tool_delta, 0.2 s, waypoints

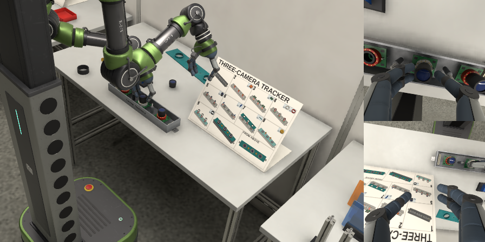R 145 852 1334, 0 100 0, -85 0 53, 51, tips 0 -35 145, 12 34 146, -12 34 147. L -88 1060 1451, 0 100 0, 79 0 -62, 39, tips 0 28 146, 12 -27 147, -12 -28 146. Base. Camera 1123, 5 63 77, 100 -8 0

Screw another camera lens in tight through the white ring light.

R500500500500500500501t500500500i500500500m500501500 L500499501500500502489t500495500i500506500m500505500 B500500500
